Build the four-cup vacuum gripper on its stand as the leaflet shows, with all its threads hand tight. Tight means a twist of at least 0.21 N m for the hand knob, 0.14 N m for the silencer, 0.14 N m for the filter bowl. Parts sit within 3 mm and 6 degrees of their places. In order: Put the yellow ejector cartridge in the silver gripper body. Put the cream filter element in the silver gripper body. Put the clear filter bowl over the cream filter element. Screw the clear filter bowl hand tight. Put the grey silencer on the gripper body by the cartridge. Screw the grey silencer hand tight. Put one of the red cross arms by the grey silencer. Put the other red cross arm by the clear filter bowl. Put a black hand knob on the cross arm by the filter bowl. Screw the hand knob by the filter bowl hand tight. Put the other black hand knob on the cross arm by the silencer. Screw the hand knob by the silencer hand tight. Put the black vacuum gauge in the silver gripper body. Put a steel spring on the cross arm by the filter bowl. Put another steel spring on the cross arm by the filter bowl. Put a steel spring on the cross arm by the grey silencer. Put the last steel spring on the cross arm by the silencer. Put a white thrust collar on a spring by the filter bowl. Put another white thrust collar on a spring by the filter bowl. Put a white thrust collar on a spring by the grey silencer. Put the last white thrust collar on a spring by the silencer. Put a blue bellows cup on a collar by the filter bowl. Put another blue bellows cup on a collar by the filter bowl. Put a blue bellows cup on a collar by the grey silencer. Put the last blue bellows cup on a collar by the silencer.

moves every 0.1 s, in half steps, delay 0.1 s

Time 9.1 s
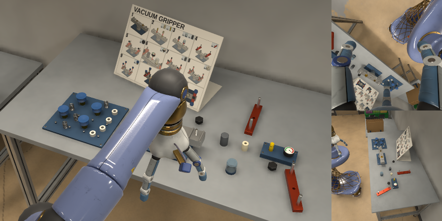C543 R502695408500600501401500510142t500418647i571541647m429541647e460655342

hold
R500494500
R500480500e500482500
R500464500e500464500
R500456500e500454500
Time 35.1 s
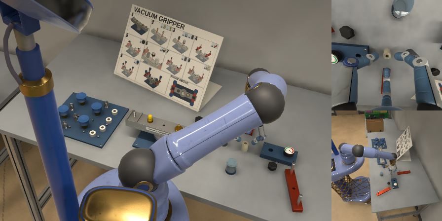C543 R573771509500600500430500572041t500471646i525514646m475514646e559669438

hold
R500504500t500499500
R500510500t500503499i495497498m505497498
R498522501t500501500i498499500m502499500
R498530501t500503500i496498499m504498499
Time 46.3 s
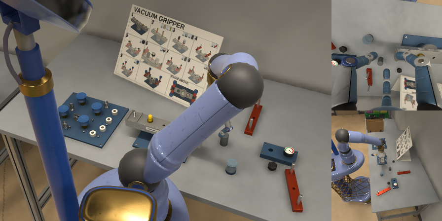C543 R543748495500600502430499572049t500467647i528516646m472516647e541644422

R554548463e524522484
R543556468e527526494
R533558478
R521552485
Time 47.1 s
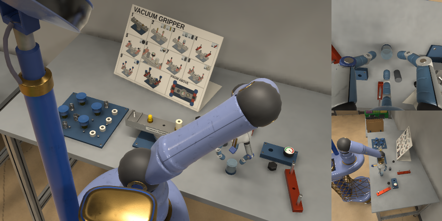C543 R558767485500600501430500572055t500464647i531518647m469518647e551653420

R500502500
hold
hold
hold
R500504500i499500500m501500500
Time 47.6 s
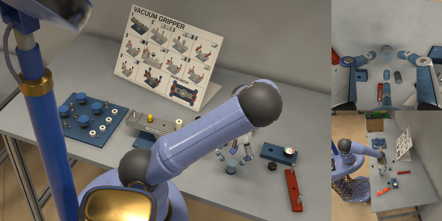C543 R558768484500600500430500572055t500464647i531518647m469518647e551654420

R502510499t500503500i498499500m503499500
R500520500t500503499i497498499m504498499
R498528501501500498500t500507498i492495497m509495497
R498530501t500503500i497498500m502498500
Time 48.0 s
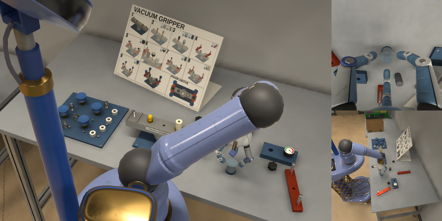C543 R558771484500600500430500572050t500467646i529517646m472517646e552655421

R500528500t500503499i496498499m504497499
R500522500t500499501i502501501m498501501
R500514500i501501501
hold
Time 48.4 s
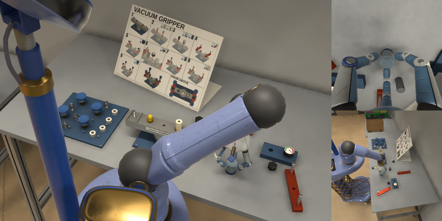C543 R558776485501600500430501571043t500470646i526515645m475514646e554658423

Rm499501501
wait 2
Rt500504500i496497500m504497500
hold
Rt500504500m505497500
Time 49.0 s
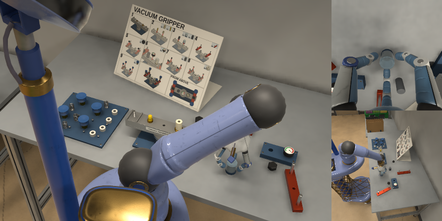C543 R558776484501600500430501572042t500471646i525515646m475515647e554658423

Rt500504500i496498500m505498500
Rt500504500i496498500m505498500
Rt500504500i496498500m505497500
Rt500504500i499500500m501499500
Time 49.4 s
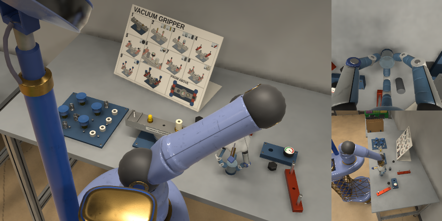C543 R558776484501600500430501572032t500475646i522512647m480512647e554658423

Rt500503499i495497498m505497498
Rt500509496i488493494m513493493
Rt500514493i480488489m520488488
Rt500515493i480488489m521488488
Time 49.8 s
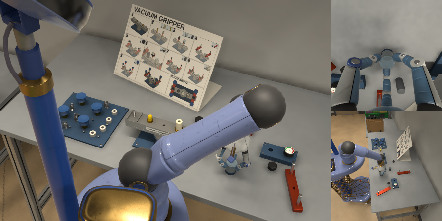C543 R558776484501600500430501572029t500477646i520512646m481511646e554658423

Rm520489489
Ri480489490
Rm519490490
hold
R500496500
R500492500
R500480500
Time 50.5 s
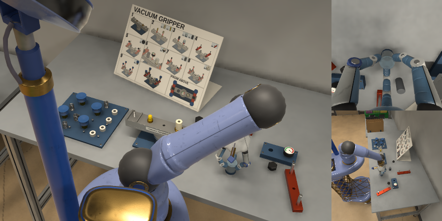C543 R558776485501600500430501572028t500478646i520511646m482510646e554658423

R498464501
R498446501
R500430500
R499420502e464462477
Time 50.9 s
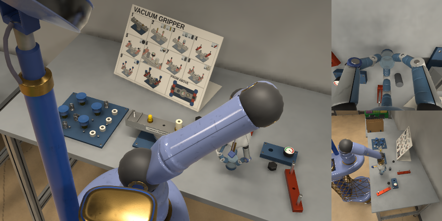C543 R558769485501600500430501572028t500478646i520511646m481510646e551654421

R494414506e459460481
R482416516
R468422524
R450436534
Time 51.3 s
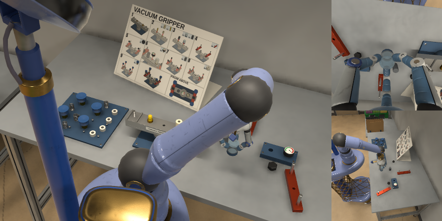C543 R557751486502600500430501572028t500478646i520511646m481510646e543646416

R433452541
R422466545
R420474545
R420484545
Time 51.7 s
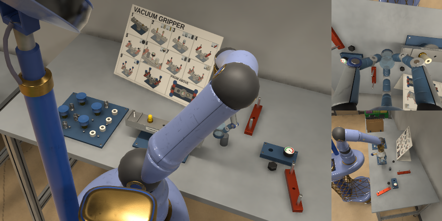C543 R543740494502600500430501572028t500478646i520511646m481510646e536641421

R418492548m520491490
R422500547
R427502543
R438506536
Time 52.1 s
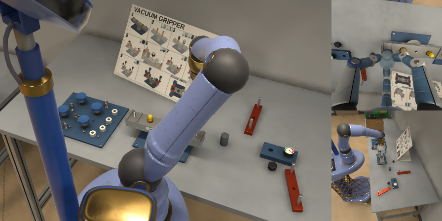C543 R526739504502600500430501572028t500478646i520511646m482510646e533639430

R452510527
R466514519
R478514511
R489508505
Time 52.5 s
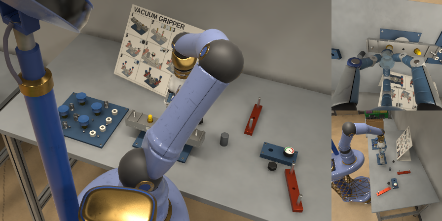C543 R516741510501600500430501572028t500478646i520511646m482511646e531640439

hold
R500500500
hold
hold
R500500500
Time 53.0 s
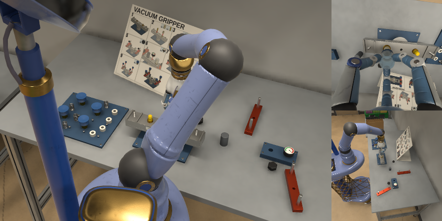C543 R514742511501600500430501572028t500478646i520511646m482511646e531640440

R500502500
hold
R501504498
R501506498
R501508498
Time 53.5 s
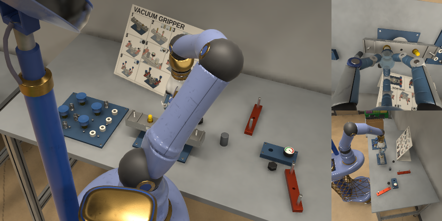C543 R514742510501600500430501572028t500478646i520511646m482511646e532640440

R500508500m520492491
R500510500
R499510498
R501512498
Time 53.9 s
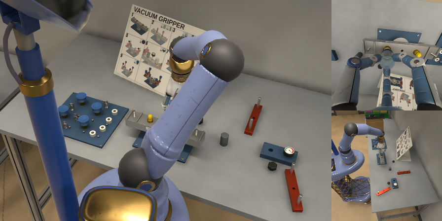C543 R514744510501600500430501572028t500478646i520511646m482511646e532641441

R500512500
R501510502
R500510500
R500510500
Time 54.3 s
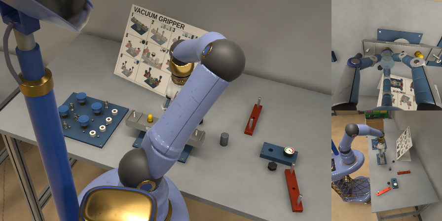C543 R514747510501600500430501572028t500478646i520511646m482511646e533642442

R498510501
R498508501
R500508500
R500508500i479490490m520491490e495498506
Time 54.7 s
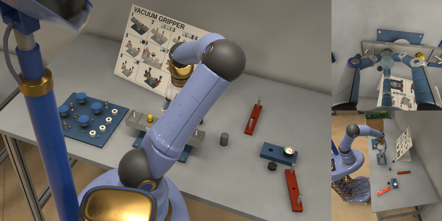C543 R514749510501600500430501572028t500478646i520511646m482511646e533643443

R500508500
R498506501
R500504500
R502504499
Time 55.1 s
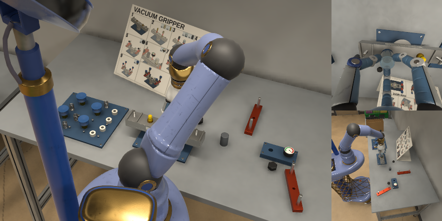C543 R514751510501600500430501572028t500478645i520511646m482511646e533643444

hold
R500502500
R500502500
hold
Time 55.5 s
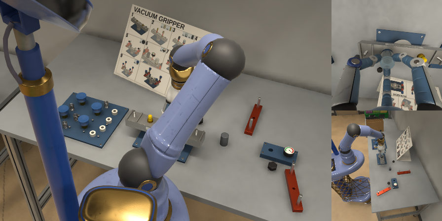C543 R514752510501600500430501572028t500478645i520511646m482511646e533643444

R499502498
R500504500
R500504500
hold
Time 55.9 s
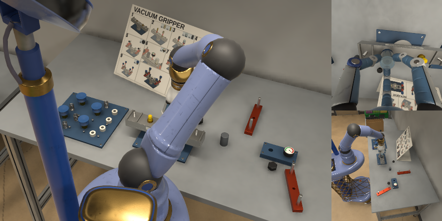C543 R514752510501600500430501572028t500478645i520512646m482511646e534643445

R499502498
R499498498
hold
hold
hold
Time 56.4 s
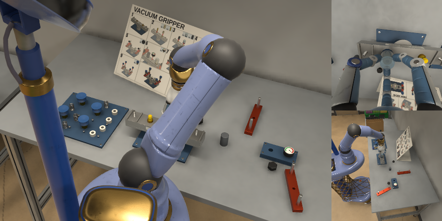C543 R514753510501600500430501571028t500478645i520512646m481511647e534643445

hold
hold
Rt500511495i483490491m517489490
Rt500510496i485491493m515490492
Rt500509496i486492493m514491492
Rt500508497i487492494m513492493
Ri488493494m513493494
Rt500507497
Ri489493495m512493494
hold
Ri489494495
hold
hold
Ri490494495
hold
Rm511494495
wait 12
R499498498500506500500
R499498498500518500500
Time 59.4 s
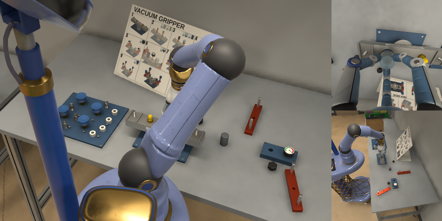C543 R514753510501600500430501571029t500478646i520512646m481511647e534643445

R499498498500528500500
R499498498500532500500
R499498498500534500500
R501498498500532500500
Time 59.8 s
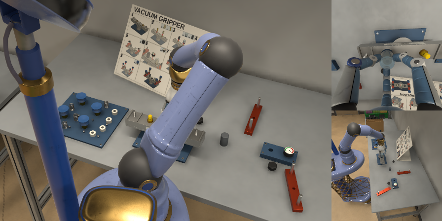C543 R515753510501600500443501582029t500478646i520512646m481511647e532642445

R499498498500532500500
R500498500500532500500
R500498500500532500500
R499498498500532500500
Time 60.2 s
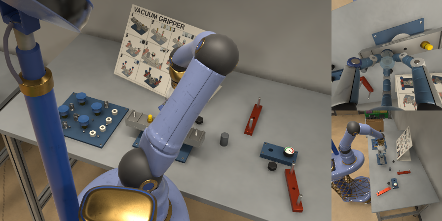C543 R515753510501600500464501593029t500478646i520512646m481511646e529641446

R499498498500532500500
R500498500500532500500
R500498500500530500500
R500498500500532500500
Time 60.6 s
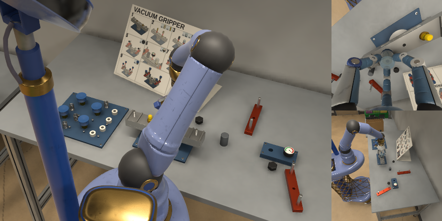C543 R515753510501600499487501599029t500478646i520512646m481512646e527640446

R500500500500532500500
R499500498502532499500
R499498498502532499500
R500498500500530500500
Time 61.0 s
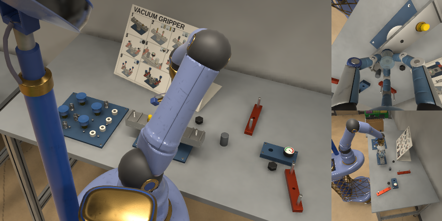C543 R515753509501600500510500599029t500478646i521511646m481511646e525639446

R500498500500524500500t500506498i488495495m510492495
R500498500500514500500
hold
hold
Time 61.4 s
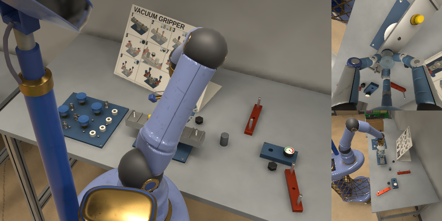C543 R515753509501600500527500596029t500477646i520512646m481511646e523638447

R499498498500502500500
R499500498500530500500
R499500498500562500500
R500498500500578500500
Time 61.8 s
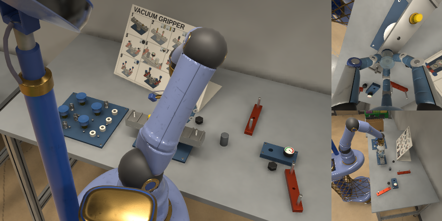C543 R515753509501600499535500594029t500478646i520512646m481511646e523638447

R500498500500582500500
R500498500502584499500
R500498500502584499500
R500500500500582500500
